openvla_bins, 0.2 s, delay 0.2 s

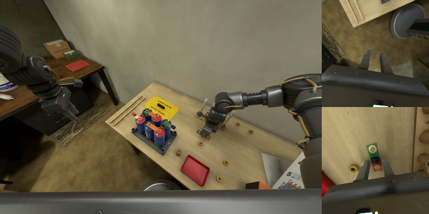R 288 175 710, 0 65 76, 61 -60 51, 34. L -373 34 462, 0 65 76, 36 71 -61, 27. Base. Camera 677, 0 -65 -76

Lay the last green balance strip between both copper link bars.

128 128 128 128 128 128 80 128 128 128 128 128 128 63 128 128 128
